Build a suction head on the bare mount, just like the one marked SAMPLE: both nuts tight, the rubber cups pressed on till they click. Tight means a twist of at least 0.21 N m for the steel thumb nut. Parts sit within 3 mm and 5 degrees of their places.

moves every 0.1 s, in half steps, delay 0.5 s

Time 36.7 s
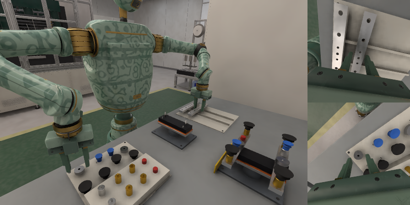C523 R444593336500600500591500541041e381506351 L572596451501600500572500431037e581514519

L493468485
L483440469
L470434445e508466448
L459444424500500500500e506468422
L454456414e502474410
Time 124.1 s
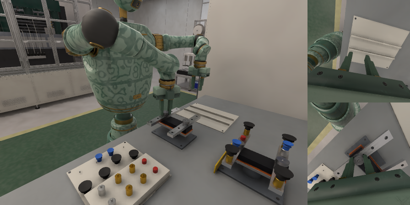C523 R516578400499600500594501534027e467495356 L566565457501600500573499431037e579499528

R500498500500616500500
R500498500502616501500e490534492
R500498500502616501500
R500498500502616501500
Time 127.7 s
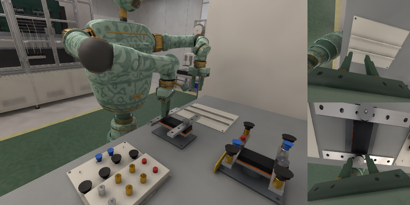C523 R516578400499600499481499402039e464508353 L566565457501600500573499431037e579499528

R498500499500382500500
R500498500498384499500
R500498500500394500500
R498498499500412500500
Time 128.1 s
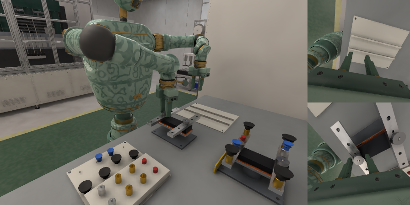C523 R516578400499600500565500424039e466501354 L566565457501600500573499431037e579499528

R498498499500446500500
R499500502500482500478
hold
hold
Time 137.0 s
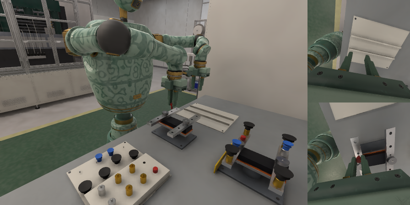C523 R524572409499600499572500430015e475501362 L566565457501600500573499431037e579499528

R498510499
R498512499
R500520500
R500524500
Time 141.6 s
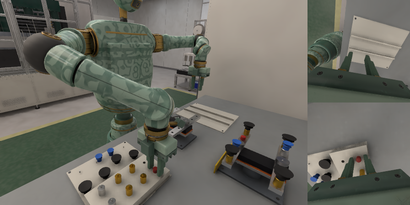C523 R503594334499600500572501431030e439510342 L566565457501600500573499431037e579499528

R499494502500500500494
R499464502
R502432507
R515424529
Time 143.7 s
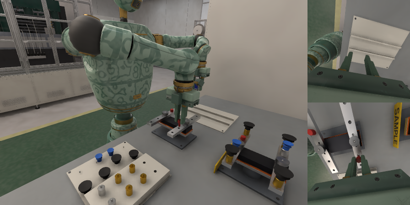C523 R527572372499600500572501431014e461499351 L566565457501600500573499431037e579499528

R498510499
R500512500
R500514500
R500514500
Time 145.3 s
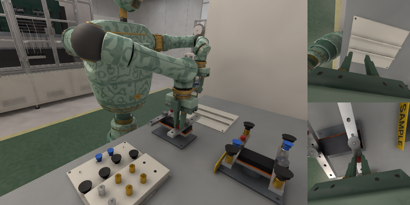C523 R526579373499600500572501431027e461503351 L566565457501600500573499431037e579499528

R448456478500488500500
R426474468500482500500
R411498463500476500519
R408514462501474503500
R409522462501476503500
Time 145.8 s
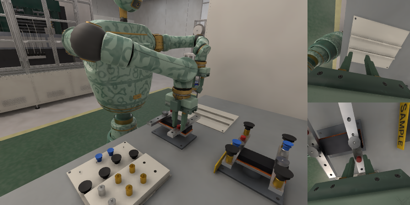C523 R524575371499600500574501432026e458501350 L566565457501600500573499431037e579499528

R411528463499476502500
R413534463500476500500
R415536464500476500500
R415538464499476502500
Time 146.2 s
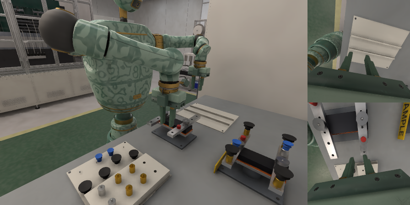C523 R506573364500600500584500445045e441497343 L566565457501600500573499431037e579499528

R417542465499476502500
R426542468499480502500
R441538475500488500500
R463526485500494500500
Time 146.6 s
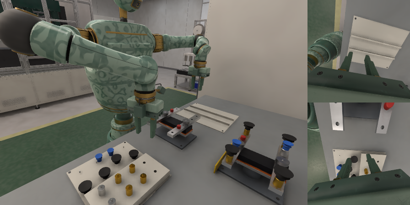C523 R490579357500600500591500459045e422500340 L566565457501600500573499431037e579499528

R483510494
hold
hold
hold
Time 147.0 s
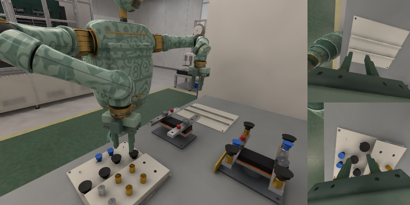C523 R472589349500600500597500475045e408503341 L566565457501600500573499431037e579499528

R501510503
R501522503499500502500
R501530503
R500530500
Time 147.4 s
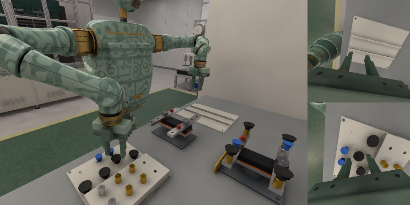C523 R470591348500600500597501476045e406504342 L566565457501600500573499431037e579499528

R498520499
R499506502
hold
hold
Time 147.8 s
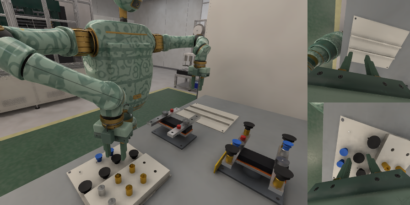C523 R470595348498600500597502476045e409505341 L566565457501600500573499431037e579499528

R500500500500500500479
hold
hold
hold
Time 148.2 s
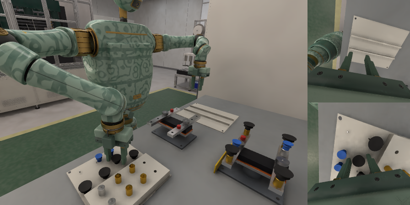C523 R470597348499600500597501476045e409507341 L566565457501600500573499431037e579499528

hold
hold
R500494500
R500470500
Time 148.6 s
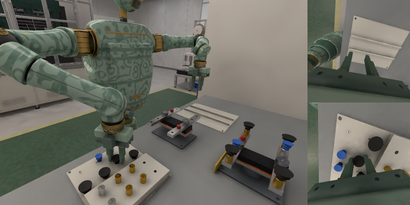C523 R470597348498600500597501476029e409507341 L566565457501600500573499431037e579499528

R503444497
R519438481
R538448463
R553462451
R556478448
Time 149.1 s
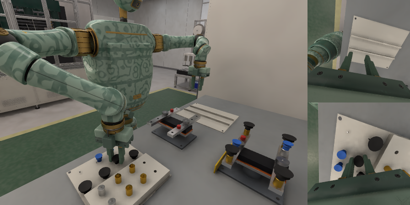C523 R470596348498600500597502476027e409506341 L566565457501600500573499431037e579499528

R547492457498500499500
R534502469
R519504483
hold
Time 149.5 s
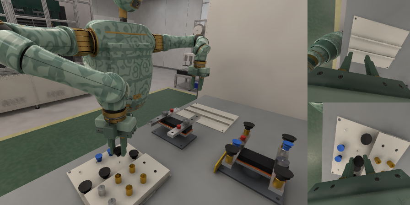C523 R476585343499600500597501476027e412501341 L566565457501600500573499431037e579499528

hold
hold
R499502502
R499504502
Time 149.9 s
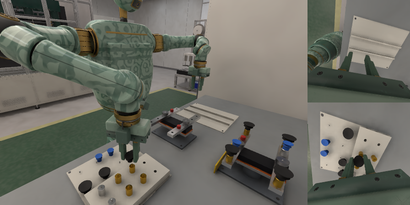C523 R486583334499600500597501476028e420501340 L566565457501600500573499431037e579499528

R499504502500500500490
R499504502
R499506502
R499510502
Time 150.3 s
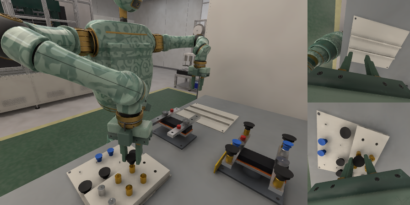C523 R486583334499600500597501476032e420501340 L566565457501600500573499431037e579499528

R500516500
R498518499
R498518499
R497524501
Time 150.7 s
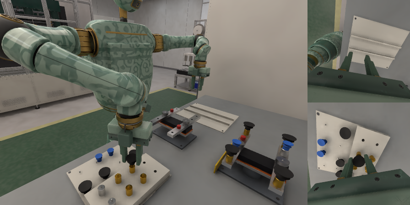C523 R486585334499600500597501476033e421502340 L566565457501600500573499431037e579499528

hold
hold
R497510501
R497494501
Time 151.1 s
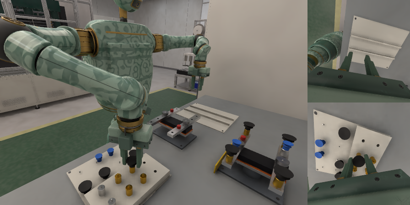C523 R486587334499600500597501476033e421503340 L566565457501600500573499431037e579499528

R498460499e491474501
R505424504e495456502
R525420526
R547434548
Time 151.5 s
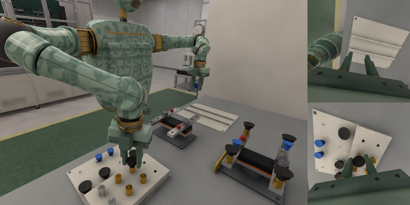C523 R486587334499600499597501476033e421503340 L566565457501600500573499431037e579499528

R564448560
R568460566
R571468571
R572474572
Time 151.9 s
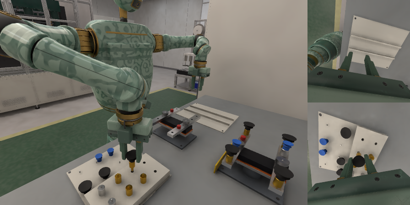C523 R488575337499600500597501476033e421496341 L566565457501600500573499431037e579499528

R572478572
R572482572
R572484572
R572484572
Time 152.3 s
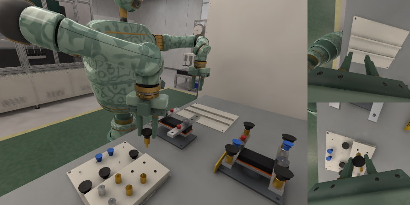C523 R502566350498600500597501476033e435492342 L566565457501600500573499431037e579499528

R572488572
R572492572
R572496572501500498500
R574498572
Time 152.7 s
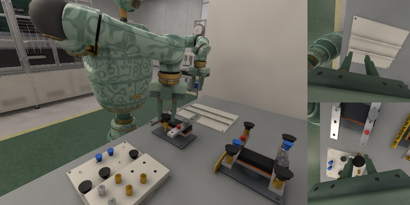C523 R516562364498600500597502476033e452490348 L566565457501600500573499431037e579499528

R575504571
R570512567
R556524553
R538530537
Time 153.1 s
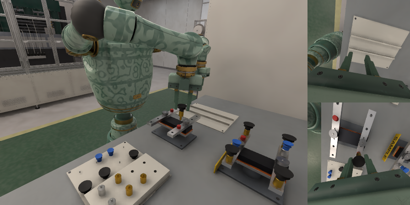C523 R532560380498600500597502476033e469490358 L566565457501600500573499431037e579499528

R517522517
R503508503
hold
R498500499501498498500
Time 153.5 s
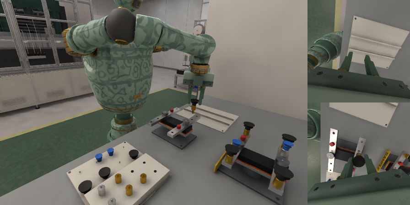C523 R548562395498600500597502476033e483494372 L566565457501600500573499431037e579499528

hold
R500498500500500500500
hold
hold
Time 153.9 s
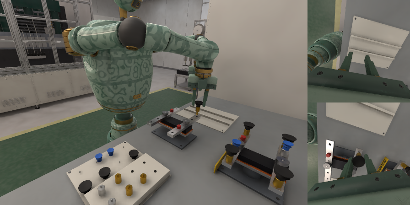C523 R551566398499600500597501476033e485496375 L566565457501600500573499431037e579499528

R498502499
R498506499
R498510499
R500512500
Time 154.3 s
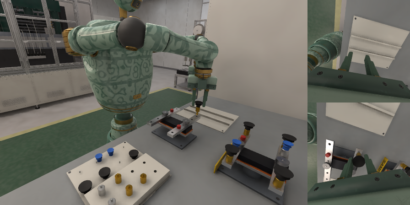C523 R551566398499600500597501477033e485497375 L566565457501600500573499431037e579499528

R499514502
R499514502
R500514500
R500512500
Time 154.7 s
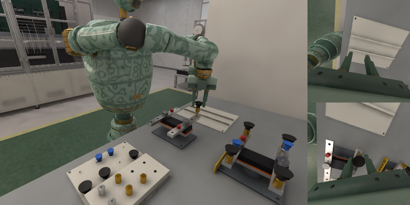C523 R551567398499600500597501477033e485497374 L566565457501600500573499431037e579499528

R500510500
R499506502
hold
hold
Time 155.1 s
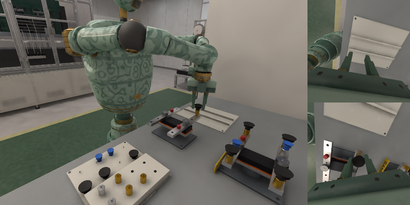C523 R551570398499600500597501476033e486499375 L566565457501600500573499431037e579499528

R500500500500500500511
hold
hold
R497500501
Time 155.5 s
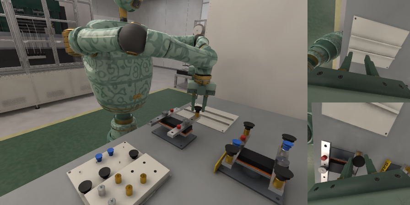C523 R551572398499600500597501476033e486500375 L566565457501600500573499431037e579499528

R492480497
R486446491500498500500
R469436479500494500500
R441454463500488500500
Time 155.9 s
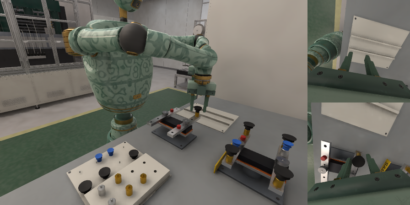C523 R551572398499600500597501477044e486500375 L566565457501600500573499431037e579499528

R422480452502484501500
R413502444501482503500
R413518444501480503503
R415526447499482502500
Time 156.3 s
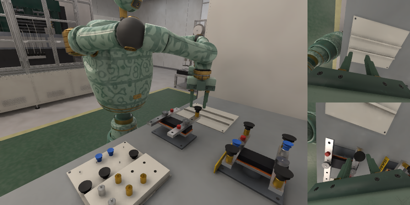C523 R548563396500600499598500479044e482494371 L566565457501600500573499431037e579499528

R417534448499482502500
R417538448501480503500
R417542448501480503500
R420544449500482500500
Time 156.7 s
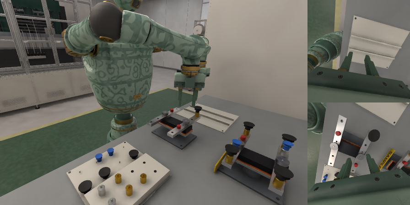C523 R528563383500600500600500494047e467491357 L566565457501600500573499431037e579499528

R420546449500482500500
R420546451499482502500
R423548452499482502500
R425550453499482502500
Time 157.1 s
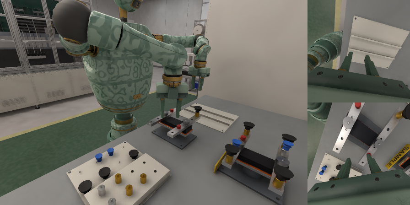C523 R511572372499600500600501508047e451493347 L566565457501600500573499431037e579499528

R432548457500486500500
R444544466500490500500
R464530477
R484514490
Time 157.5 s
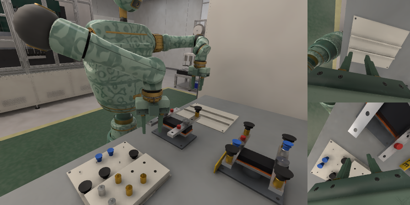C523 R496581362499600500598500520047e434497342 L566565457501600500573499431037e579499528

R498502499
hold
hold
hold
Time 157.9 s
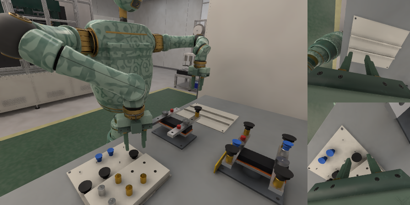C523 R484590354499600501596500528047e423501340 L566565457501600500573499431037e579499528

R500510500
R501520498498500499500
R501528498
R500530500
R499520502
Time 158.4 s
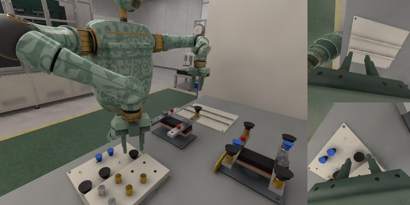C523 R484591354499600500596501528047e423501340 L566565457501600500573499431037e579499528

hold
hold
R500500500500500500478
R500500500
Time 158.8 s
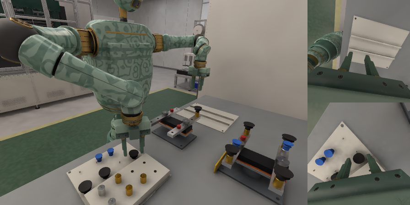C523 R484596354499600500596501528047e425504340 L566565457501600500573499431037e579499528

hold
hold
hold
hold
